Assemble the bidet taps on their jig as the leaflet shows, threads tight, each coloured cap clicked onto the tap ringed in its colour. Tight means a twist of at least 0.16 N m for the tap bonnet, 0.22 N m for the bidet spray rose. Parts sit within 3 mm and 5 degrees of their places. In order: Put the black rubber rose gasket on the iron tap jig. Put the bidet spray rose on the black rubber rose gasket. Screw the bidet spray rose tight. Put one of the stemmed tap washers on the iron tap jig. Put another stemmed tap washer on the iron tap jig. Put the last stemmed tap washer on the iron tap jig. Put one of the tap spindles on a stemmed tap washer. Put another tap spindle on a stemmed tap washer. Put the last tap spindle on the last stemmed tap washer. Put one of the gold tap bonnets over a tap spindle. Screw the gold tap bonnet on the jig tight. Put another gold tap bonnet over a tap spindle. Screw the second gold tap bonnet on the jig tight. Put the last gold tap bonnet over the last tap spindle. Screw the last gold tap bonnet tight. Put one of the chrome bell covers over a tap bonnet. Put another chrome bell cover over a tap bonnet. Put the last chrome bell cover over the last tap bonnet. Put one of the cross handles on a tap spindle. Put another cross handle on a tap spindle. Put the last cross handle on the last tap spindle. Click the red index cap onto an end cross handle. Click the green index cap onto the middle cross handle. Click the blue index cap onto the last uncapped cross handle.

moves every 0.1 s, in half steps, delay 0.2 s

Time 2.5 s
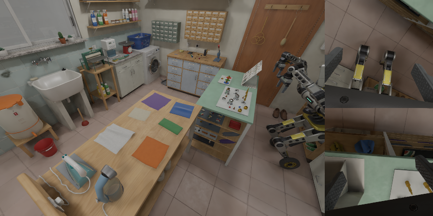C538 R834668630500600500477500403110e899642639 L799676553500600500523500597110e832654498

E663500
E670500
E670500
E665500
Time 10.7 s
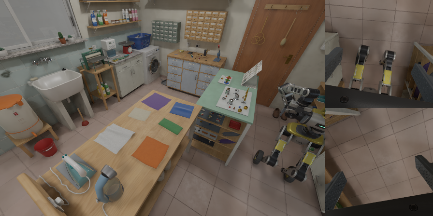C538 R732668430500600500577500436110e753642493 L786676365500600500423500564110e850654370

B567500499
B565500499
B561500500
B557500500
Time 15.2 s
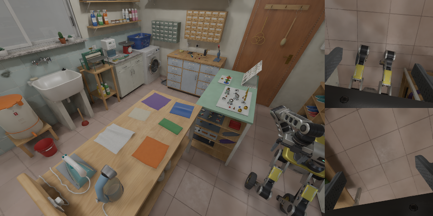C538 R669668355500600500577500436110e689642416 L723676289500600500423500564110e785654292

B549500499
B552500500
B555500500
B558500499
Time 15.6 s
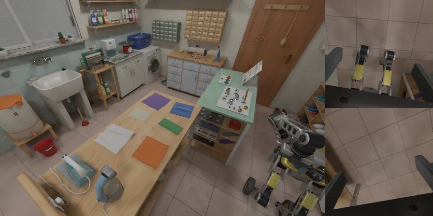C538 R655668339500600500577500436110e675642399 L709676273500600500423500564110e771654276

B561500499
B563500500
B565500500
B566500499
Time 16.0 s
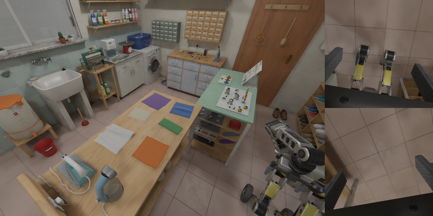C538 R639668319500600500577500436110e658642379 L692676254500600500423500564110e754654255

B568500499
B570500499
B571500499
B572500499
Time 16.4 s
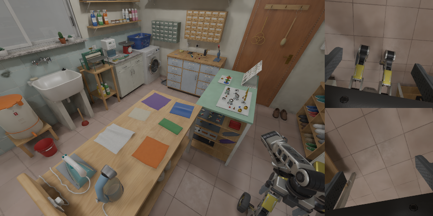C538 R620668297500600500576500436110e639642356 L673676231500600500424500564110e734654232

B573500500
B574500500
B575500499
B575500499
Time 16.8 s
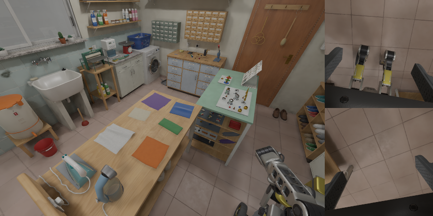C538 R599668273500600500576500435110e618642332 L652676207500600500424500565110e713654208

B575500499
B575500500
B575500500
B575500499
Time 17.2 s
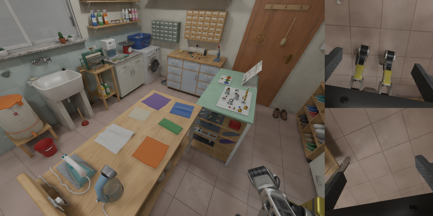C538 R577668248500600500576500435110e597642307 L630676182500600500424500565110e692654183

B574500499
B573500499
B572500499
B572500499
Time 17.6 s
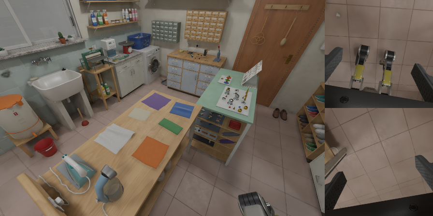C538 R556668223500600500576500435110e576642282 L609676157500600500424500565110e670654158

B570500500
B568500500
B566500499
B565499499
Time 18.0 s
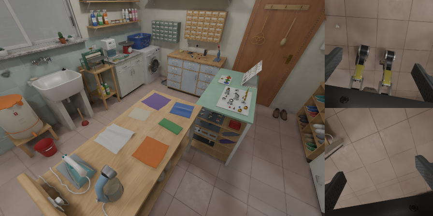C538 R536668199500600500576500435110e555642259 L588676133500600500424500565110e650654134

B563500500
B560500500
B557500499
B555500499
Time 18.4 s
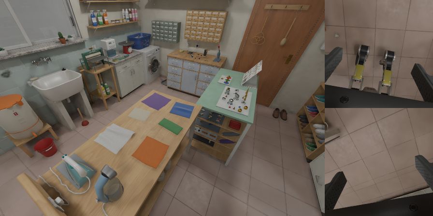C538 R517668178500600500576500435110e537642238 L569676112500600500424500565110e632654113

B553500500
B550500500
B547500499
B543500499
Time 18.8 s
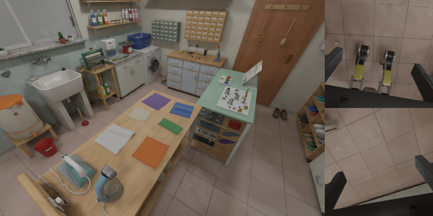C538 R501668160500600500576500435110e522642220 L554676093500600500424500565110e616654095

B540500500
B537500500
B534500500
B530500500
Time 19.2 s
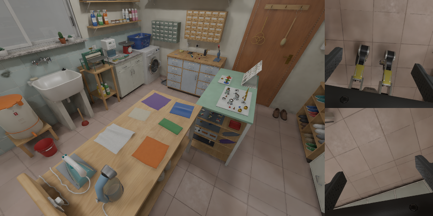C538 R490668148500600500576500435110e513642210 L543676081500600500424500565110e607654085

B527500500
B523500499
B519500499
B515500500
